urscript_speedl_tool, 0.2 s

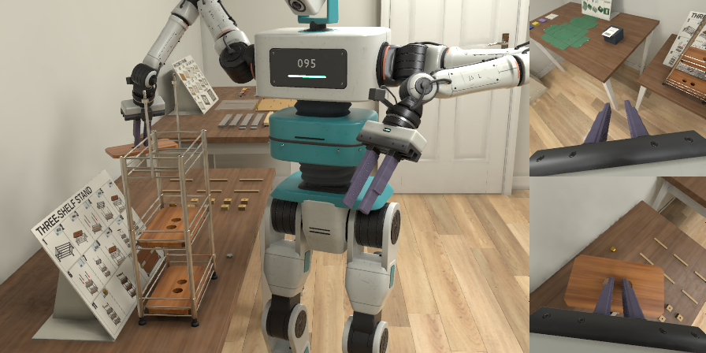R -425 480 1878, -20 91 37, 87 0 49, 18. L 162 407 1066, -52 77 -38, -60 0 80, 32. Base. Camera 729, -1 31 95, 100 4 0

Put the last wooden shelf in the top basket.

speedl(in_tool([-0.005, -0.158, -0.114, 0.28, 0.00, -0.61]), a=5) # right
rq_move(230) # right
speedl(in_tool([0.000, 0.000, 0.000, 0.00, 0.00, 0.00]), a=5) # left
rq_move(190) # left
set_base([0.000, 0.000, 0.00])
